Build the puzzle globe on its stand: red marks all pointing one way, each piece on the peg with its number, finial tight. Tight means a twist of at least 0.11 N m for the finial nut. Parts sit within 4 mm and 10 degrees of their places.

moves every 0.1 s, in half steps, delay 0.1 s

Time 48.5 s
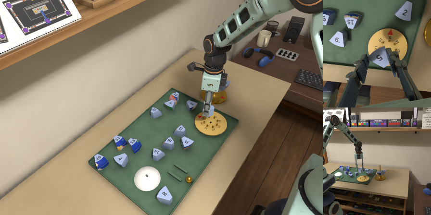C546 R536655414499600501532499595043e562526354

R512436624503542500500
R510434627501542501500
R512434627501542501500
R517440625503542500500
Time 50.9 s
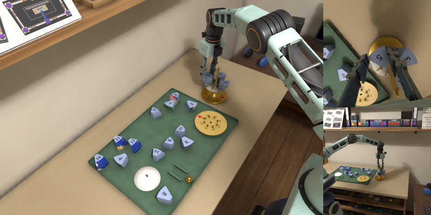C546 R546662471500600503585498553043e563567388

hold
hold
R500504500
R500506500
R500506500
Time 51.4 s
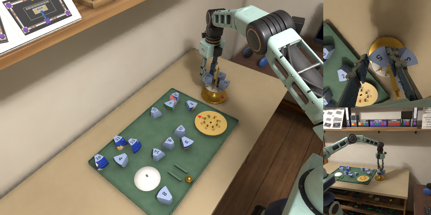C546 R546663471500600503585498553043e563568388

R500502500500500500515
R500500500500500500510
hold
hold
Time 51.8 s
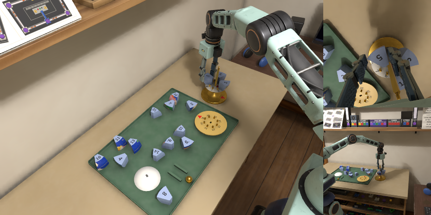C546 R546664471500600503585498553054e563568388

R500496500
R500484500
R497472497500502500500
R480474486500510500500
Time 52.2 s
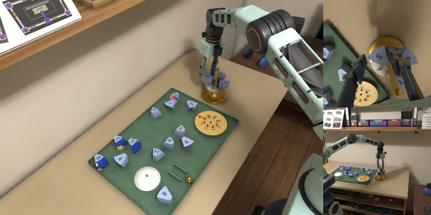C546 R546661471500600503585498553054e563567388

R457484473500522500500
R426492456499536499500
R406498442499548499500
R396500435500552500500
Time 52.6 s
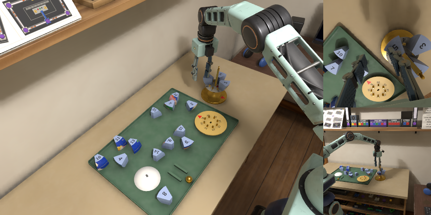C546 R534658464501600503594498534054e558563383

R396502435500554500504e433492451
R393504432499554499500
R393514432497552500500
R410536440499546501500
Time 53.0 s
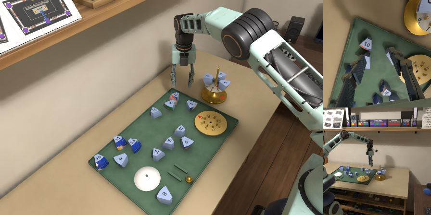C546 R511659450502600502600498495058e543561373

R436556451500536500500
R464554471500520500500
R484538488
R497518497
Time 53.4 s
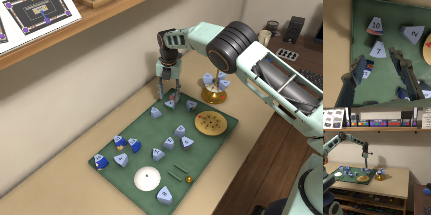C546 R499669441503600502596498473058e534565367

hold
hold
hold
R500510503500502500500
R500522503
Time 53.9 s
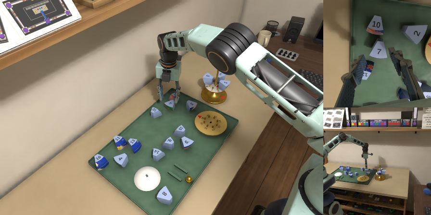C546 R499671441502600501596498473058e534566368

R501536501
R500538500
R500528500
R499512501500500500476
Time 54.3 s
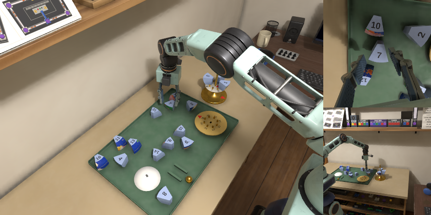C546 R499677441503600501596498472058e533571369

R500504500
hold
hold
hold
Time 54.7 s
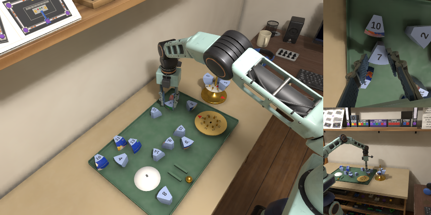C546 R499679441503600501596498472044e533572369

hold
R500498500
R500486500
R500466500
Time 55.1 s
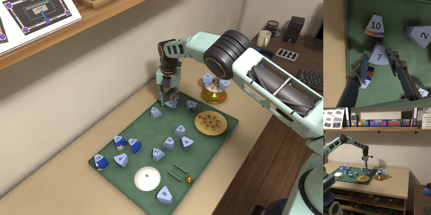C546 R499679441503600501596498472043e533572369

R501440501
R510422504
R537424510500498500500
R567438516
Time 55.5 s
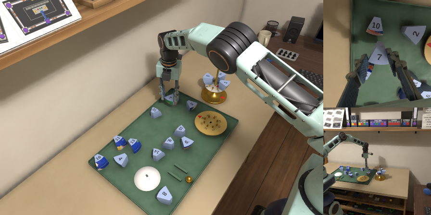C546 R500668441502600502596498472043e535565368

R594464523497498500500
R611484531499496499500
R618494535499496499500e542476520
R614496536500496500500
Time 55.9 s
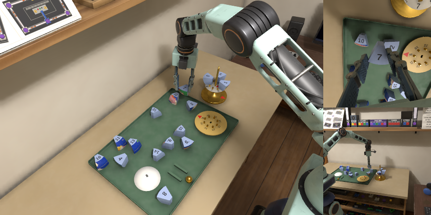C546 R519659446502600501597498474043e543554369

R609498533500496500500
R601498532501496499500
R574500523
R544502514
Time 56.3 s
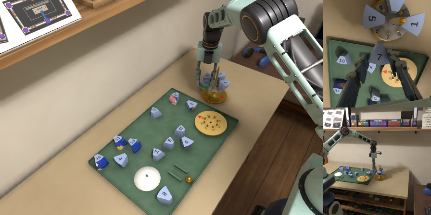C546 R543658453502600501597499477043e553551374

R520502508
hold
hold
hold
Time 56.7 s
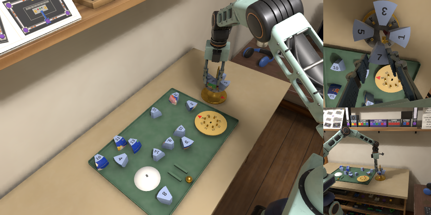C546 R549658455502600502597498477043e556551376

hold
R500504500499498501500
R500510503496498502500
R500512503
